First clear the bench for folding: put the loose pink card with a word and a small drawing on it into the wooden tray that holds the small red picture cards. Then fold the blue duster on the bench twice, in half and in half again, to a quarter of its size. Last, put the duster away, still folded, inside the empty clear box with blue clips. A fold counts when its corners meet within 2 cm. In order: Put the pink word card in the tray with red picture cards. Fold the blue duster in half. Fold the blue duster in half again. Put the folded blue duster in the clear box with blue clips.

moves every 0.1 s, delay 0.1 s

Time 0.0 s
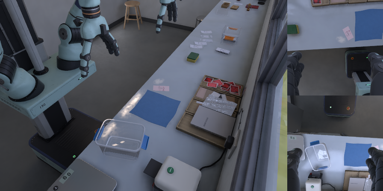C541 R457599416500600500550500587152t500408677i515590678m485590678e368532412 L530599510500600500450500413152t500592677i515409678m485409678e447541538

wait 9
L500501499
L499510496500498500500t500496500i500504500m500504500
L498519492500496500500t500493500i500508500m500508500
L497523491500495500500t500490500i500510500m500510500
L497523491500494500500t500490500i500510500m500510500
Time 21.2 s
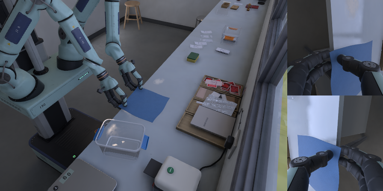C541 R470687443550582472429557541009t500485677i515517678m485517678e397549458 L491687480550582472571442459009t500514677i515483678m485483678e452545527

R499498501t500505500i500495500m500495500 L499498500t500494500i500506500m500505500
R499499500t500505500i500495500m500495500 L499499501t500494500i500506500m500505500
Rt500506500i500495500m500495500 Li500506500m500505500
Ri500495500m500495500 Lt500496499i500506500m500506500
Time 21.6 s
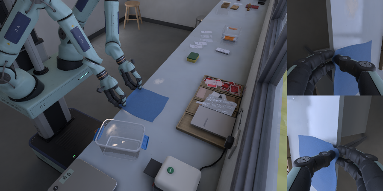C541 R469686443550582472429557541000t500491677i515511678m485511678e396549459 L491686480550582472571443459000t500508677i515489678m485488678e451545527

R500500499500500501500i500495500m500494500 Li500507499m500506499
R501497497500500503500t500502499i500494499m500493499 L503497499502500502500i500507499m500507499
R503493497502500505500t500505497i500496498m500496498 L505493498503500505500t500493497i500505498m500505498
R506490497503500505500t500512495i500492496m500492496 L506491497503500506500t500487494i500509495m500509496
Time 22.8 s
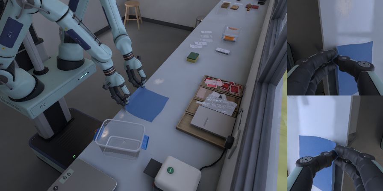C541 R474679440535592480421540546000t500494677i515508678m485508679e397546438 L495679477534592480580461454000t500507677i515493679m485492679e436537513

R511490493505501508500 L513488492505500507500t500484492i500513494m500512495
R513489492506501509500 L515488491506500509500t500483491
R515490490506500511500 L516488491507500510500m500513494
R518488489507500512500 L518488491507500512500i500513494e504519467
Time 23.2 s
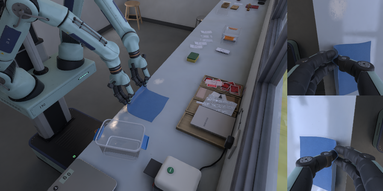C541 R478674437524596486417528549000t500494677i515508678m485507679e400549424 L500675474523596486583473452000t500506677i515493679m485492678e428539494

R520487489508501513500 L519487490508500513500e515520478
R521487488508501513500 L521487490508499514500t500483492e522522485
R519488489508501513500 L519489491508499513500e524524486
R512493493505500508500 L512493494505500508500
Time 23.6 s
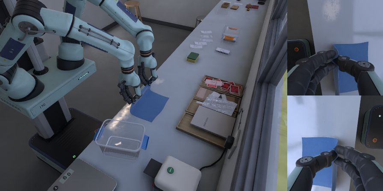C541 R486669433505600496415506552000t500494677i515508678m485507678e407558415 L507669470505600497586494450000t500506677i515493678m485493678e432548483

L504498498
R499499500500500500500
hold
R500501499
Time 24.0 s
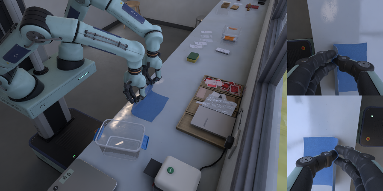C541 R489667432498600501415498552000t500494677i515508678m485507678e410563413 L510667469498600501586502450000t500506677i515493678m485493678e436552480

hold
R499500500
R505503495 L506503496500499501500
R516509487501501502500 L517509488501499502500
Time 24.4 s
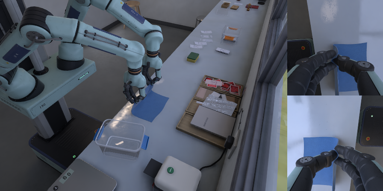C541 R489667432498600501415498552000t500494677i515508678m485507678e410563413 L510667469498600501586502450000t500506677i515493678m485493678e436552481

R524515482502502503500 L526515482502500503500
R527518480502502503500 L528518480502500503500
R523518483501501502500 L524518483501500502500
R519518487 L520519487
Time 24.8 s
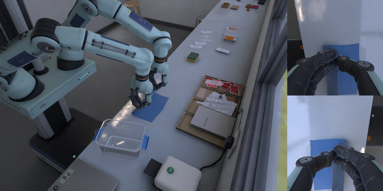C541 R497672425495600504416494554000t500494677i515508678m485507678e417574412 L519672462494600504587507451000t500506677i515493678m485493678e445563476

R517519489500500501500 L518520489500500501500
R516520490 L517521490
R512517492 L513517493
R506508496500500500500 L506508497500500500500
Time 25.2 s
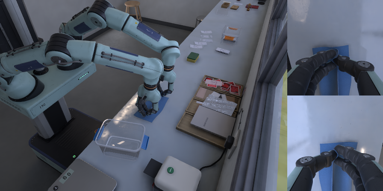C541 R505681420493600504416491554000t500494677i515508678m485507678e424588414 L527681457493600504587509451000t500506677i515493678m485493678e453575473

hold
hold
hold
hold
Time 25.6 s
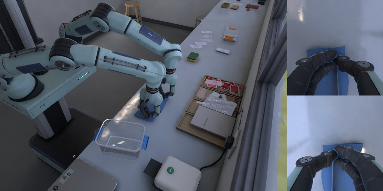C541 R507683419493600504416491554000t500494677i515508678m485507678e426591414 L529683456492600504587509451000t500506677i515493678m485493678e455578472

Rt500513494i500491496m500491496 Lt500490495i500507497m500506497
Rt500496498i500504499m500505499 Lt500518502i500480503m500480503
Rt500478500i500519500m500520500 Lt500549502i500451502m500459503
Rt500474500i500524500m500524500 Lt500556501i500444500m500451502
R500500500t500476500i500521500m500522500 Lt500541498m500465499
